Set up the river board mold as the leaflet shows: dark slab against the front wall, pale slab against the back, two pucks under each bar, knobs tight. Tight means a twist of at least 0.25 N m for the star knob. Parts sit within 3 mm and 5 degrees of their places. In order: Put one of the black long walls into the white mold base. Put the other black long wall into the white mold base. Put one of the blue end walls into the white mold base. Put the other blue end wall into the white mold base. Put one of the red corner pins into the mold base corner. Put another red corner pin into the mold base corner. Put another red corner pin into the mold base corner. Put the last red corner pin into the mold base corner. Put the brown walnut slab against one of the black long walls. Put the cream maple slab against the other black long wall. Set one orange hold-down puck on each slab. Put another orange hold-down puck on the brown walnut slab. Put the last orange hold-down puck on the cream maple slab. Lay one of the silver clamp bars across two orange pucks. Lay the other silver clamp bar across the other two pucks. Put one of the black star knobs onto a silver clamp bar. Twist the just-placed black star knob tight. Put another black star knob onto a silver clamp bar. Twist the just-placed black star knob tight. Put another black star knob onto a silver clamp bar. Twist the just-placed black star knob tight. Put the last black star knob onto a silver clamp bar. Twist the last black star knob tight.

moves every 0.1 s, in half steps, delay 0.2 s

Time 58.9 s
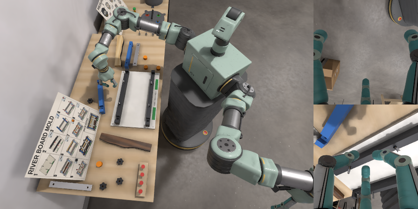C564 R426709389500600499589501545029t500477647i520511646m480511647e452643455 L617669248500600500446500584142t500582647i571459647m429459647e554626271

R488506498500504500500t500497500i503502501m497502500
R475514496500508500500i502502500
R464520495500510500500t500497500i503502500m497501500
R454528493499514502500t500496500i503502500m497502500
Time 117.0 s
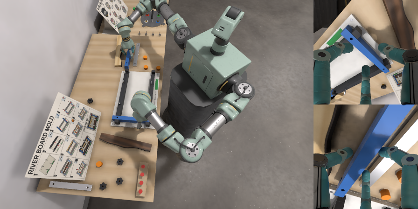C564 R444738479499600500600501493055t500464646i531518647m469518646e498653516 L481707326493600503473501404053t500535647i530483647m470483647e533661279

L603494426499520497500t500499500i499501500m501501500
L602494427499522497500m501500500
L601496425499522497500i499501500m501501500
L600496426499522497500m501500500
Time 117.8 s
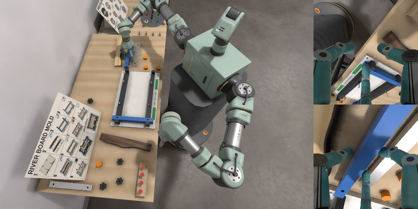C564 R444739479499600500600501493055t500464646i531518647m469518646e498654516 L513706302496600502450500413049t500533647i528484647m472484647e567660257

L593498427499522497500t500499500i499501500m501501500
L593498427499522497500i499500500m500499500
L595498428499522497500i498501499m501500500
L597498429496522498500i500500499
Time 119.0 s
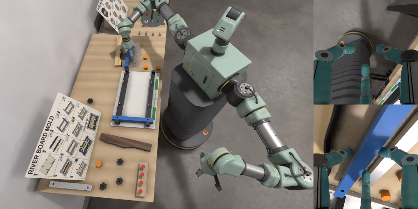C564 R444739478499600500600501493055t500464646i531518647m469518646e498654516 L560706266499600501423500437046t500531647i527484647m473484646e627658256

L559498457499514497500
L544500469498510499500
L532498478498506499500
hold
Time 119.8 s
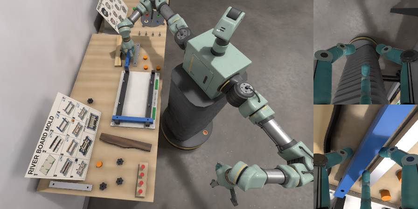C564 R444739478499600500600501493055t500464646i531518647m469518646e498654516 L574705255500600500416500446045t500531647i526485646m474485646e643660263

hold
hold
hold
R499498502 L501498503
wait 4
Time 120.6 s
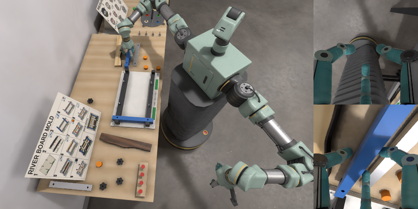C564 R443739479499600500600501493055t500464646i531518647m469518646e498654516 L574706255500600500416500446045t500531647i526485646m474485646e643660263

Rt500504500i496498500m503498500 L502498501
hold
Rt500504500i496498500m503498500
Rt500504500i496497500m503498500
Rt500504500i496497500m503498500
Rt500504500i496498500m503498500
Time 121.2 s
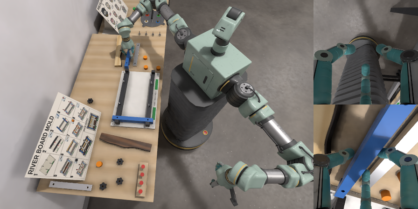C564 R443739479499600500600501493048t500468646i527516647m472517646e498654516 L574706255500600500416500446045t500531647i526485646m474485646e643660263

Rt500504500i496498500m503498500
Rt500504500i496498500m503498500
Rt500499500i496498500m503498500
Ri496497500m503498501
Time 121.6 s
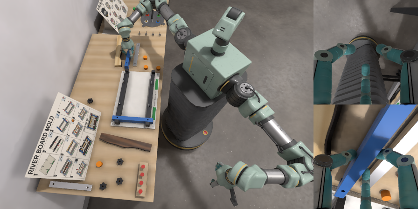C564 R443739479499600500600501493040t500472646i523513647m475515646e498654516 L574706255500600500416500446045t500531647i526485646m474485646e643660263

Rt500499500i495497500m503498501
Ri500499500m504498500
Rm505497499
Rm505497500
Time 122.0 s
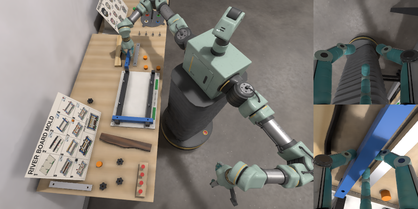C564 R443739479499600500600501493034t500472646i519512647m479512647e498654516 L574706255500600500416500446045t500531647i526485646m474485646e643660263

hold
Rm505497500
Rm505496500
Rm506496499
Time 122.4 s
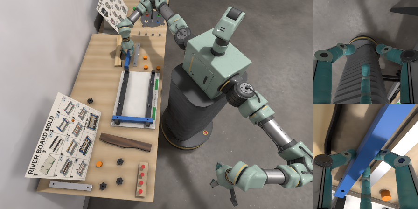C564 R443739478499600500600501493032t500472647i520512647m483511647e498654516 L574706255500600500416500446045t500531647i526485646m474485646e643660263

Ri498499499m503497498
Rt500514495i483491492m516489490
Rt500526488i470483480m528482478
Rt500534481i467480472m533478468
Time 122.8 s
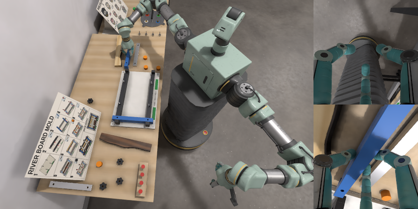C564 R443739478499600500600501493030t500471647i520511647m486510648e498654516 L574706255500600500416500446045t500531647i526485646m474485646e643660263

Rt500534480i478482480m524478475
Rt500535480i475482477m527479472
Rt500532482
hold
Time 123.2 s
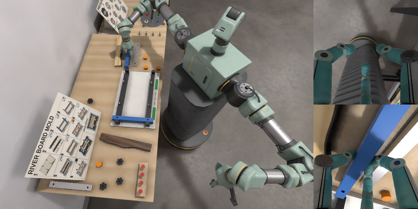C564 R443739479499600500600501493015t500474646i507508641m496508643e498654516 L574706255500600500416500446045t500531647i526485646m474485646e643660263

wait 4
R503494499
hold
hold
hold
R502492501
R504490502
R504486502
R504484502
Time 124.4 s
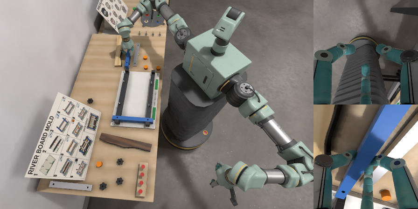C564 R443739478500600500600500493015t500474646i506509641m496509643e498654516 L574706255500600500416500446045t500531647i526485646m474485646e643660263

R504480502
R502476501
R503476499
R503478499
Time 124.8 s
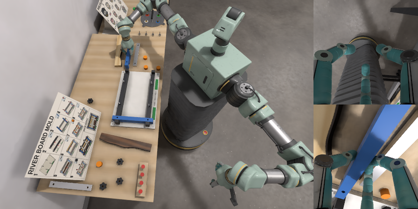C564 R444737479499600500600501493015t500474646i506509641m496509643e499654516 L574706255500600500416500446045t500531647i526485646m474485646e643660263

hold
hold
hold
hold
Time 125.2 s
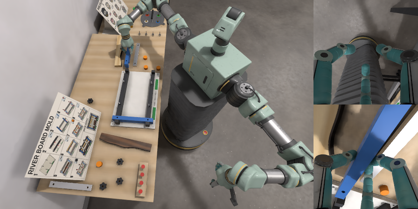C564 R444734479499600500600501493015t500474646i506509641m496509643e499653516 L574706255500600500416500446045t500531647i526485646m474485646e643660263

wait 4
R500492500
R500486500
R500476500
R502466501
R502456501
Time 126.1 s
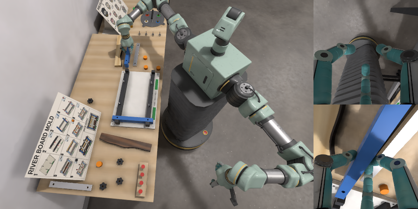C564 R444733479500600500600500493015t500474646i506509641m496509643e499653516 L574706255500600500416500446045t500531647i526485646m474485646e643660263

R502450501
R502444501
R504440497
R507444490500492500500
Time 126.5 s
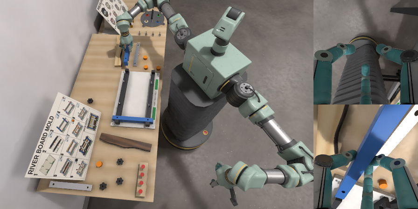C564 R443726479499600500600501493015t500474646i506509641m496509643e501651517 L574706255500600500416500446045t500531647i526485646m474485646e643660263

R511454483500484500500
R516470474500476500500
R520482467500470500500
R521490461499466502500
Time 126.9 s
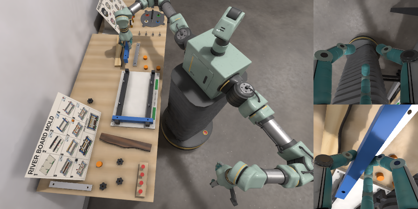C564 R444719477499600500600501497015t500474646i506509641m496509643e502650517 L574706255500600500416500446045t500531647i526485646m474485646e643660263

R522494459499464502500
R522496459497464501500
R522496459498464499500
R522496459498464499500
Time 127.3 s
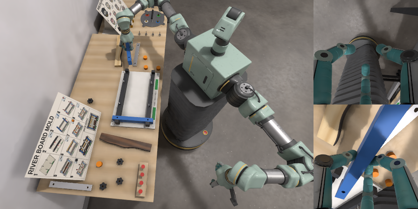C564 R447717471499600500599501517015t500474646i506509641m496509643e501649517 L574706255500600500416500446045t500531647i526485646m474485646e643660263

R523498460500466500500e483514493
R522498462499466502500
R522498462499464502500
R521498464499464502500
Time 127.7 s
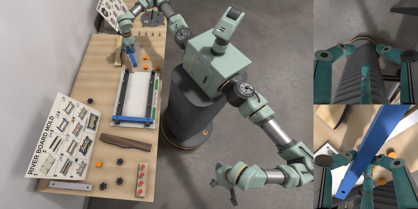C564 R451717464499600499593501537015t500474646i506509641m496509643e499650516 L574706255500600500416500446045t500531647i526485646m474485646e643660263

R522498462499464502500
R522498462499466502500
R521498461499466502500
R521498461500464500500
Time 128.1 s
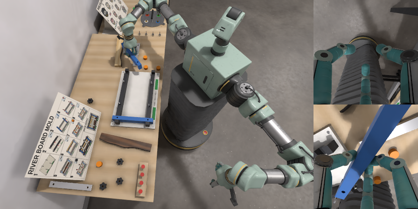C564 R454717457499600498583502555015t500474646i506509641m496509643e497652515 L574706255500600500416500446045t500531647i526485646m474485646e643660263

R521498461500464500500
R521496461497464501500
R522496462497464501500
R522496462497464501500
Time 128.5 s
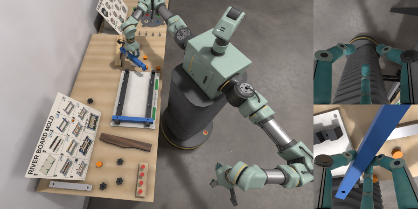C564 R456718452499600498572502569015t500474646i506509641m496509643e493654513 L574706255500600500416500446045t500531647i526485646m474485646e643660263

R522498462499464502500
R520500463500466500500
R518500462500466500500
R518498462499466502500
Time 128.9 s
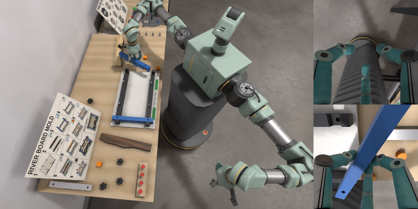C564 R460718444499600497554503584015t500474646i506509641m497509643e490657511 L574706255500600500416500446045t500531647i526485646m474485646e643660263

R518496462499464502500
R520496463499464502500
R520496463499464502500
R521498466500466500500
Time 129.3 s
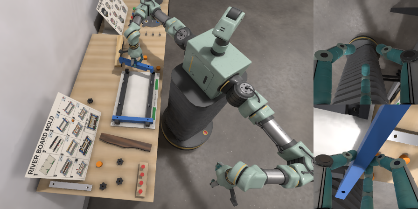C564 R463718438499600497539504592015t500474646i506509641m497509643e485661508 L574706255500600500416500446045t500531647i526485646m474485646e643660263

R520498467500470500500
R515500472500474500500e473512479
R512502477497480501500
R508508486497486501500
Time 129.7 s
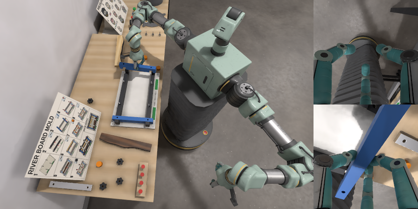C564 R466718432499600496520504598015t500474646i506509641m497509643e479665503 L574706255500600500416500446045t500531647i526485646m474485646e643660263

R505514496
R504514500500498500500
R504510502
hold
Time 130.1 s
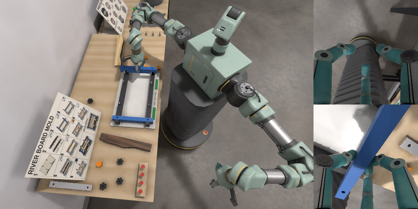C564 R467720429499600495510505599015t500474646i506509641m497509643e477665501 L574706255500600500416500446045t500531647i526485646m474485646e643659263

hold
R502498501
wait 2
R501500503
R503504504
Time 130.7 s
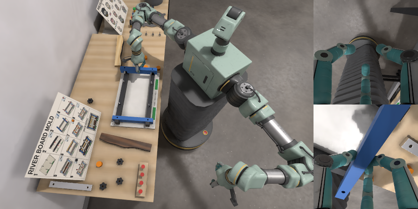C564 R467722429499600496510504599015t500474646i506509641m497509643e477666501 L574706255500600500416500446045t500531647i526485646m474485646e643659263

R503508506502500501500
R504508505
R504508505
R504508502
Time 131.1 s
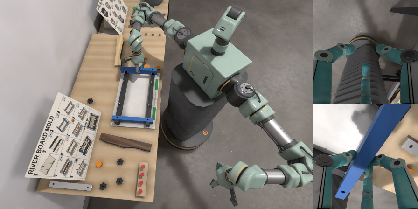C564 R467723429499600496510504599015t500474646i506509641m497509643e477666501 L574706255500600500416500446045t500531647i526485646m474485646e643659263

R504510502
R502510501
R503512499
R503512499
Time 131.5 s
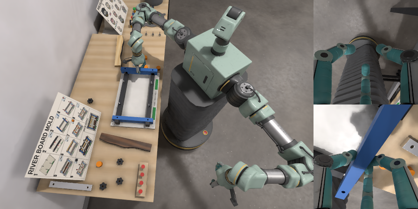C564 R468724430499600497510503599015t500474646i506509641m497509643e477667501 L574706255500600500416500446045t500531647i526485646m474485646e643659263

R502512501
R502510501
R502508501m526478473
R500506500
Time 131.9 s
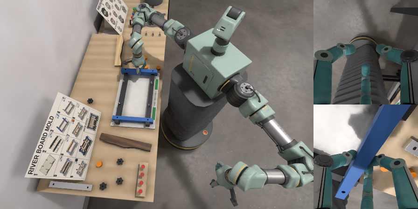C564 R468727429499600497510503599015t500474646i506509641m497509643e477667501 L574706255500600500416500446045t500531647i526485646m474485646e643659263

hold
R499500502
hold
R502498501
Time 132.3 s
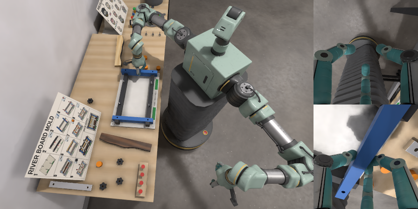C564 R467729429499600497510503599015t500474646i506509641m497509643e477668501 L574706255500600500416500446045t500531647i526485646m474485646e643659263

hold
hold
R502498501500502500500
R503496504
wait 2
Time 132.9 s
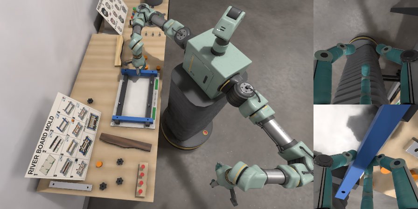C564 R467729429499600497511503599015t500474646i506509641m497509643e477668501 L574706255500600500416500446045t500531647i526485646m474485646e643659263

hold
R501500503
R501502503
R501504503
R502496501i476481478
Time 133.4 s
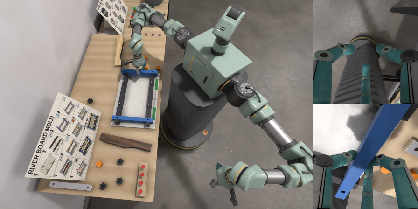C564 R468729430499600497511503599015t500474646i506509641m497509643e477668501 L574706255500600500416500446045t500531647i526485646m474485646e643659263

hold
hold
hold
hold
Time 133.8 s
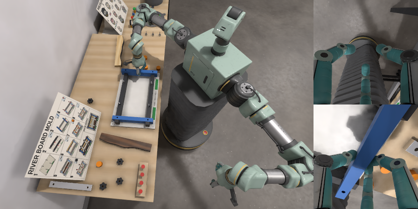C564 R468729430499600497511503599015t500474646i506509641m497509643e477668501 L574706255500600500416500446045t500531647i526485646m474485646e643659263

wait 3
R502496501
R503496499
hold
hold
R502498501
R501500503
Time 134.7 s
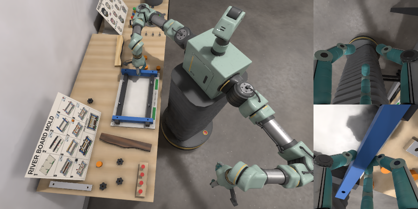C564 R468729429499600497511503599015t500474646i506509641m497509643e477668501 L574706255500600500416500446045t500531647i526485646m474485646e643659263

R501502503
R501502503
R502502501
R500504500
R500506500
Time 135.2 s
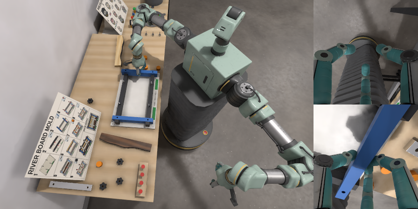C564 R468730429499600497511503599015t500474646i507509641m497509643e477668501 L574706255500600500416500446045t500531647i526485646m474485646e643659263

R500506500
R502506501
R502506501
R502506501
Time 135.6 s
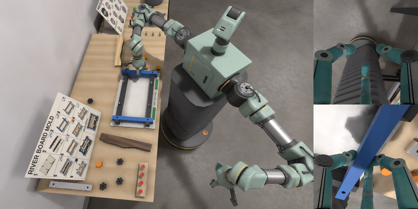C564 R467731429499600497511503599015t500474646i507509641m497509643e477669501 L574706255500600500416500446045t500531647i526485646m474485646e643659263

R502506501
R502508501
R501508503
R501506503
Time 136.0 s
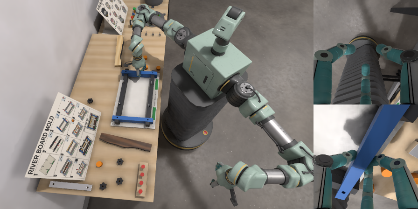C564 R467733429499600497511503599015t500474646i507509641m497509643e477669501 L574706255500600500416500446045t500531647i526485646m474485646e643659263

R501504503
R501504503
R501504503
R501504503
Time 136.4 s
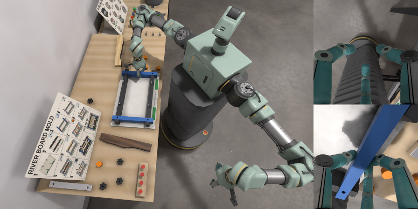C564 R467734429499600497511503599015t500474646i507509641m497509643e477670501 L574706255500600500416500446045t500531647i526485646m474485646e643659263

hold
R501496503
hold
hold
